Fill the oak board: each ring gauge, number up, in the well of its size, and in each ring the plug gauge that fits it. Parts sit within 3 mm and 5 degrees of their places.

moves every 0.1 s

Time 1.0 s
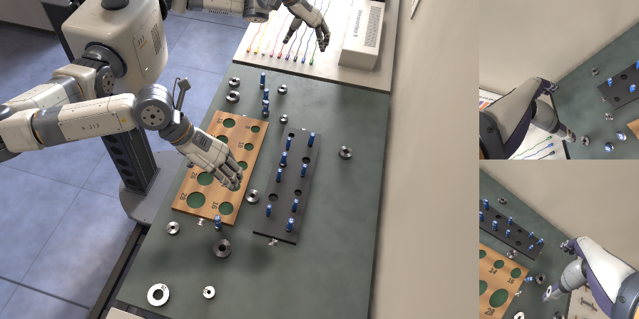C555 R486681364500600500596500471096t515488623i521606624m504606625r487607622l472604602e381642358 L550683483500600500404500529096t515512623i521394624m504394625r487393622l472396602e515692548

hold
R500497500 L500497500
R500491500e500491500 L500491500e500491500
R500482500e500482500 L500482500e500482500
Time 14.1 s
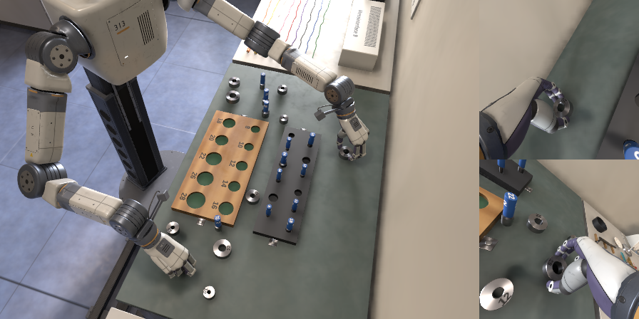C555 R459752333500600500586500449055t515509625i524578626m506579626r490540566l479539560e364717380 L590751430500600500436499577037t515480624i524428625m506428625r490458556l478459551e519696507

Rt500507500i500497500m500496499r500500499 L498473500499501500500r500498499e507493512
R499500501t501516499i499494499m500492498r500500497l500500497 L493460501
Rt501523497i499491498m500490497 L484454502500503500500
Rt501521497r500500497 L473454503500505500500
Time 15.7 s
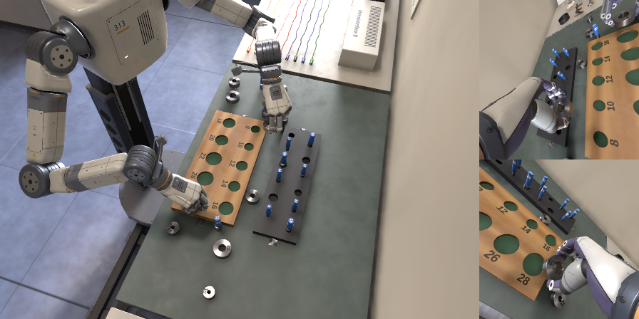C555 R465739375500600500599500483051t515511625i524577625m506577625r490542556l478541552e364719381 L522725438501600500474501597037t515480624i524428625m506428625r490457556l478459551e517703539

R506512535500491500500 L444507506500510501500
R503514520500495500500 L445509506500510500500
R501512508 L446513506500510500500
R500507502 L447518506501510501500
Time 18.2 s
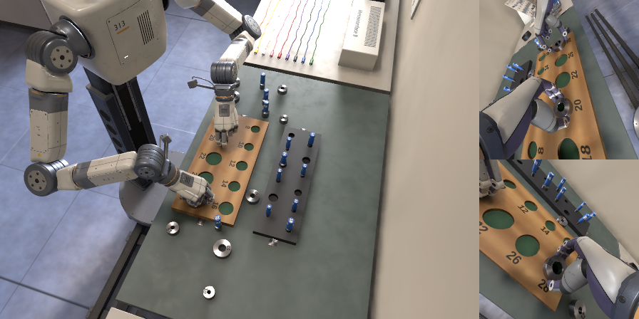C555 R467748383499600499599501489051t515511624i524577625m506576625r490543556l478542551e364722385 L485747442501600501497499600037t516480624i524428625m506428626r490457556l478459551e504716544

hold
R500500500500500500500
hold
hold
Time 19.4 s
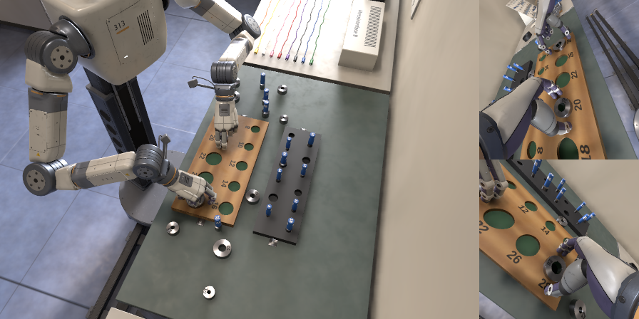C555 R467747383500600500599500490082t515497625i524594625m506594625r490541560l478540554e364722385 L485747442500600500497500600066t515494624i524414625m506412625r490460559l479461554e505716544

R506468491500501500500t500504500i500499500m500502500r500501504l500500503 L505476516500505500500t500499500m500499500r500499505l500500502
R510460483500503500500t500504500i500494500m500495500r500499506l501499505e523492486 L508476532500509500500i500499500m500504501r500501505l500499503
R517462471500506500500t500504499m500495500 L511480546500512500500
R522472461500508500500t500503500i500497500m500495500 L511486552500513500500r500500502l500500503
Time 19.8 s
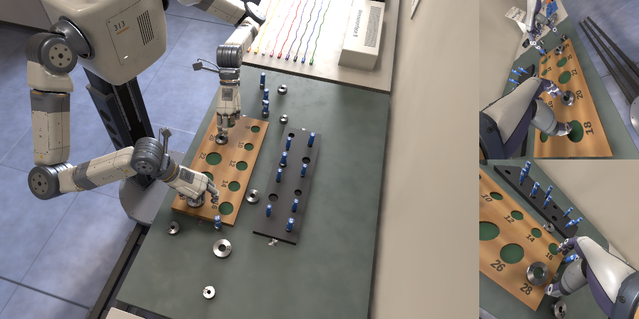C555 R471733376500600500599500485077t515501624i524592625m506594625r490540566l479539559e372719380 L488738453501600500508500600066t515493624i523413625m506412625r490460565l478460558e509707556

R526484454500509500500t500505500i500496500r499500500 L511492554500514500500r500500501
R527494451500509500500t500501500i500499500r500500499 L511494554500515501500
R527505451500509500500r501500500 L509497555501515501500
R525515454500509500500r501500500 L508498555501514501500
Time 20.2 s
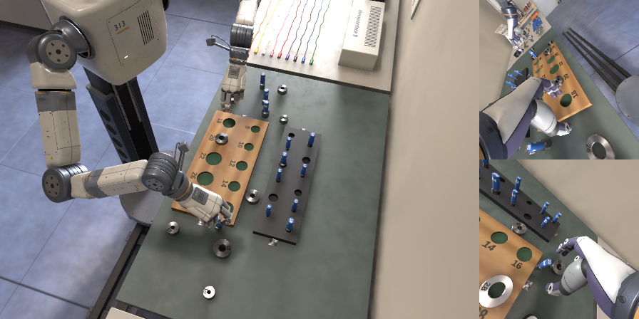C555 R482730357499600500596501473072t515504624i524590625m506592625r490540566l479539560e385715376 L492735475501600500528500596065t515493624i524413625m506413626r490460566l478461559e507685580

R520526462499508499500t500499500 L506501556500514500500l501500500
R515532472499506499500r499500500 L506503556500515500500
R508531485 L504506556500515500500
R503524494 L504508554500514501500
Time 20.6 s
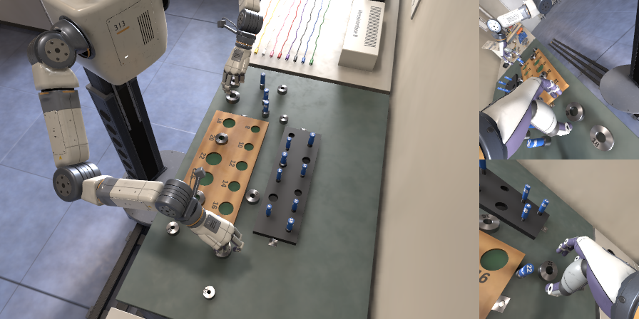C555 R488741345500600501594500465073t515503624i524590625m506592625r490540566l479539560e391715377 L494736498501600499547500588065t515493624i524413625m506413626r490460566l479461559e500657593

R500514499 L503512550500513501500
R500506500 L502515542500511500500
L500517527501507500500
L500517512501504500500
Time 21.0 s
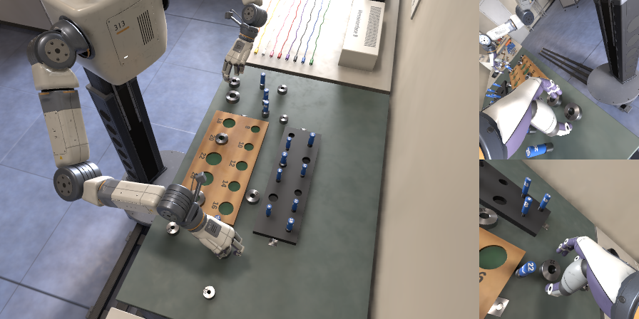C555 R488744344500600500594500465073t515503624i524590625m506592625r490540566l479539560e390716378 L494741515500600499559500581065t515493624i524413625m506413626r490460566l479461559e496644595

R500500500 L500511503
hold
hold
L500500500
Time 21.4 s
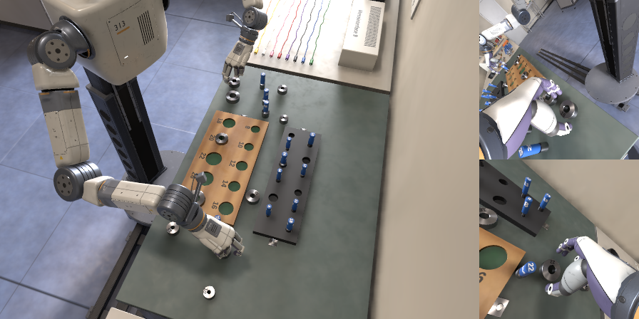C555 R488744344500600500594500465073t515503624i524590625m506592625r490540566l479539560e390716378 L494744516500600500561500580065t515493624i524413625m506413626r490460566l479461559e497646595

hold
R500503500 L500504500
R500509500 L500509499
R500514500t500503500i500497500m500498500 L499513499t500497500i500502500m500501499
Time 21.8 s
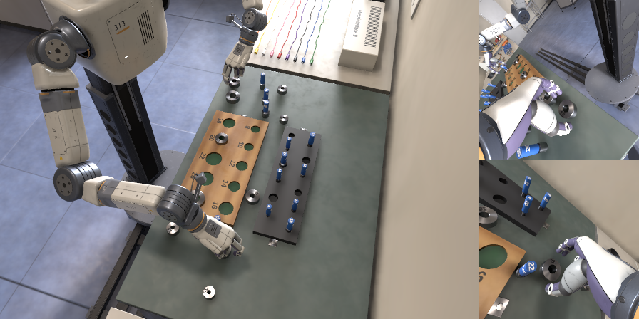C555 R488746344500600500594500465073t515503624i524590625m506592625r490540566l479539560e390716378 L494746516500600500561500580065t515493624i524413625m506413626r490460566l479461559e497647595

R500515500t500509500i499494500m500495500r500500499l500500498 L499514499t500490500i500505500m500505499r500500498l500500499
R500512500t500505500i500494500m500495500r501500500l500500499 L500512500t500495500i500505500m500505500r499500500l500500501
R500509500t500505500i500494500m500495500 L500509500t500495500i500505500m500505500l500500501
R500506500t500504500i500494500m500495500r500500501l500500501 L500505500t500497500i500505500m500504500r500500501l500500501
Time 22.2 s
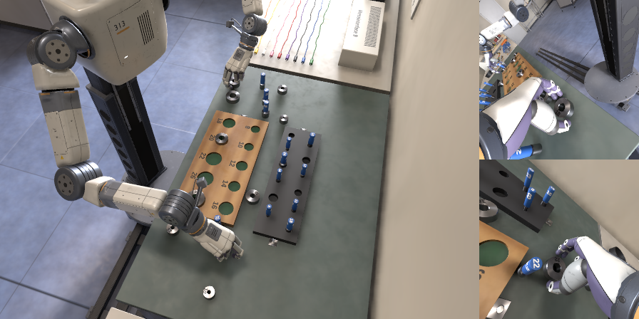C555 R488751344500600500594500465061t515509624i524584625m506586625r491540566l479539559e390717379 L494751516500600500561500580054t515487624i524418625m506418625r490460566l479461560e499652595

Rt500504500i500495500m500495500 L500502500i500505500m500505500
Rt500504500i500495500m500495500 Lt500496500i500505500m500504500
Rt500504500i500495500m500495500 Lt500496500i500505500m500504500
Rt500504500i500495500m500495500 Lt500496500i500505500m500504500
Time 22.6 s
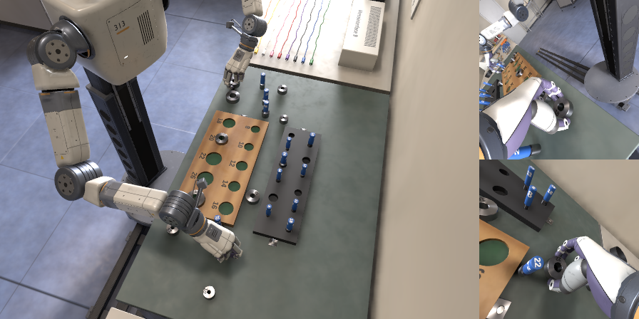C555 R488751344500600500594500465050t515513624i524578625m506580625r490540566l478539560e389718380 L494751516500600500561500580044t515482624i524424625m506423625r490460566l479461560e499652595

Rt500499500i500501500m500495500 Lt500496500i500505500m500504500
Ri500501500m500495500 Lt500501500i500499500m500504500
Rt500504500i500498500m500499500 Li500499500m500504500
Rt501514499i499493500m500496499r500500497l501500498 Lt500497500i500502500m500501500
